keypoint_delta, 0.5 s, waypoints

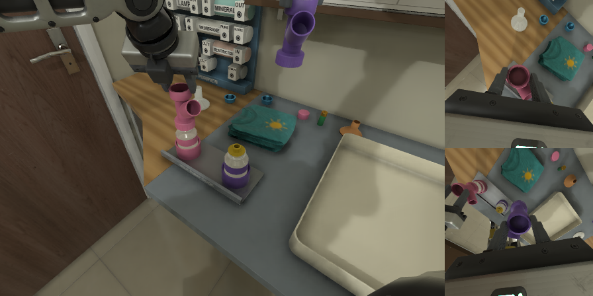R 120 45 382, 0 100 1, 94 0 35, 45. L -89 196 398, 6 85 53, 99 0 -12, 45. Base. Head -21 43. Camera 395, 0 68 73, 100 0 0

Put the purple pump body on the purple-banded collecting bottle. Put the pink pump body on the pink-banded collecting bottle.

R491512492510500502489501500 L499505500521499497480499502 B500500500
